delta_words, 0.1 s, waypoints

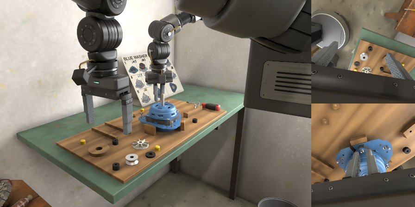R 12 308 988, 0 100 0, 95 0 30, 16. L -118 225 522, 0 100 0, -84 0 54, 110. Base. Camera 430, 0 32 95, 100 1 0

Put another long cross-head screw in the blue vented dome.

R right 40 up 6 away 23 ccw 19 open 8 L right 0 tipaway 1 B500500500
